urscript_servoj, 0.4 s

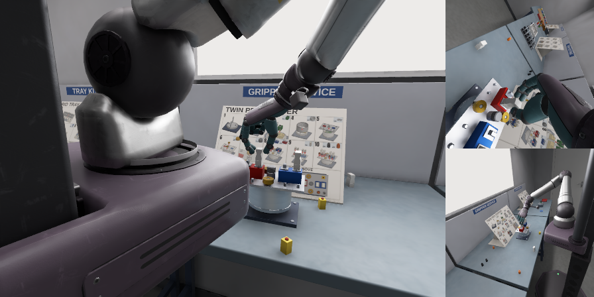R joints 70 56 73 118 -14 42 -113, 424 41 172, 32 14 -94, -34 94 2, 20, tips 16 29 125, 23 64 125, 7 64 125, -10 40 66, -21 39 60. Torso joints 785. Base. Camera -107 -240 311, 78 58 -23, 60 -80 1
servoj([1.2191, 0.9720, 1.2732, 2.0640, -0.2518, 0.7295, -1.9668])
rq_move(201)
set_thumb([0.016, 0.029, 0.125])
set_index([0.023, 0.064, 0.125])
set_middle([0.007, 0.064, 0.125])
set_ring([-0.010, 0.040, 0.066])
set_little([-0.021, 0.039, 0.060])
set_torso([0.785])
set_base([0.000, 0.000, 0.0000])

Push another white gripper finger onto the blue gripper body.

servoj([1.2522, 0.9350, 1.3336, 2.0534, -0.2185, 0.7801, -1.9495])
set_thumb([0.015, 0.029, 0.125])
set_index([0.023, 0.065, 0.125])
set_little([-0.021, 0.039, 0.059])
